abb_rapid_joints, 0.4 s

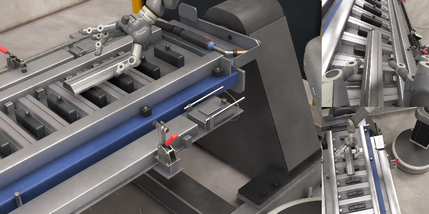R joints 46 65 -1 73 56 57 -78, 709 -388 115, 69 31 -65, 65 -67 37, 76, tips 0 -51 176, 30 122 159, 0 48 178, -30 121 160. Torso joints 702. Camera 404 1099 943, 8 -82 -56, -100 -6 -6
MoveAbsJ [45.6,65.1,-0.6,73.0,56.0,57.5,-78.0], vmax, fine, tool0;
g_MoveTo 75.5;
Set_thumb [0.0,-50.8,175.9];
Set_index [30.3,122.0,159.4];
Set_middle [0.0,48.0,178.2];
Set_ring [-30.3,121.5,159.9];
Set_torso [701.6];

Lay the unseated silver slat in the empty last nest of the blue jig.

MoveAbsJ [44.5,69.4,0.0,69.2,57.8,55.0,-77.3], vmax, fine, tool0;
g_MoveTo 62.4;
Set_thumb [0.0,-41.8,175.9];
Set_index [30.3,125.0,156.4];
Set_middle [0.0,39.0,178.2];
Set_ring [-30.3,125.0,156.4];
